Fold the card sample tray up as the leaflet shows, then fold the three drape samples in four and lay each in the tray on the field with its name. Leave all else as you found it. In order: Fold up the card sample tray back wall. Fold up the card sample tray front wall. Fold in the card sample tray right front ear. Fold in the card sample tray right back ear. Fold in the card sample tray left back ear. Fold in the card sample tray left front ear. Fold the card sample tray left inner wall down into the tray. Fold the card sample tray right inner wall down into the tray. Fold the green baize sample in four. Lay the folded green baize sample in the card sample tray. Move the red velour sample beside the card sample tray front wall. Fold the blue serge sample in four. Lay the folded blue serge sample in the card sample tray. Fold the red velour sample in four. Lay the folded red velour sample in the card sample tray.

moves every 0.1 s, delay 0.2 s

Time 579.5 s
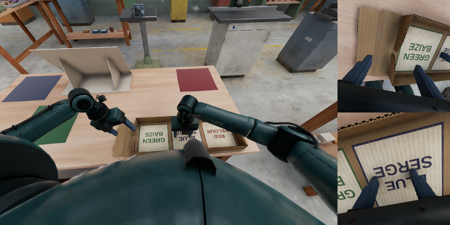C552 R517646320499600500600501505060e581585282 L453626314537593504593463505080e381582259 E510552

R500469500 L491501505500500495500
R500460500500499500500 L491500504500500495500
R499472498501493501500 L492500504500500494500
R499489495502487502500 L492501504501500494500
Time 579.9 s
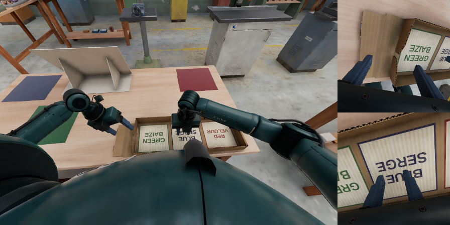C552 R517637320499600501600501505036e583583283 L450627315542591504591458505080e383586255 E510552

R499499492502483503500 L493501504501500494500
R499500492503482503500 L492501504500500495500
R498500492503482504500 L492501504500500495500
R499500493503482504500 L491501504501500494500
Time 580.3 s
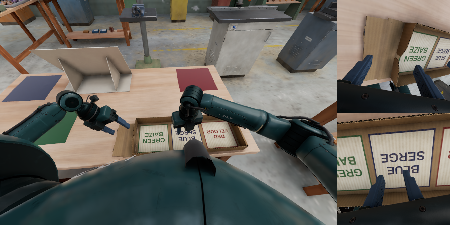C552 R517632317496600503597503524036e586580284 L447627316549587505587450505080e381585251 E510552

R499500493502482503500 L491500504501500494500
R499500492502482503500 L491500503500500494500
R498499492503482503500 L492500503500500495500
R498499492503483503500 L492500503501500495500
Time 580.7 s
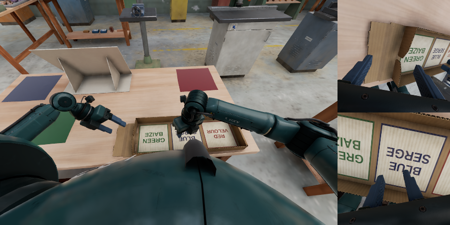C552 R516632314490599505587506549036e590579282 L443627318557582505582443505080e381584248 E510552

R498499492503483504500 L492500504501500494500
R498499492503482504500 L492501504500500494500
R499499492503482503500 L494502503500500496500
R499499492503482503500 L497503501500500497500
